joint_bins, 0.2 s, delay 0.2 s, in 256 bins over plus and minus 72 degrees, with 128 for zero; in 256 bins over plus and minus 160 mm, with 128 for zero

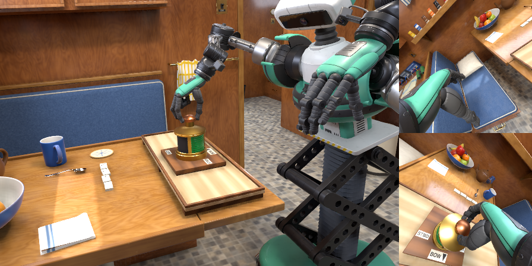R joints 137 56 -114 129 70 -74 83, 495 -153 179, -1 1 -100, 99 -11 -1, 36, tips 14 20 124, 24 71 126, 6 71 125, -10 43 56, -22 42 51. L joints 28 67 35 124 77 -110 20, 410 399 301, 0 0 -100, -100 0 0, 96, tips 15 12 123, 21 -106 124, 4 -106 125, -13 -107 122, -28 -104 102. Torso joints 155. Base. Camera 807 832 471, -31 -89 -32, -94 35 -5

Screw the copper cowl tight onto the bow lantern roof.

126 112 128 111 146 109 164 56 128 128 128 128 128 128 128 128 128 128 128 128 128 128 128 128 128 128 128 128 128 128 255 128 128 128 128 128 128 128 128 128 128 128 128 128 128 128 128 128 128 128
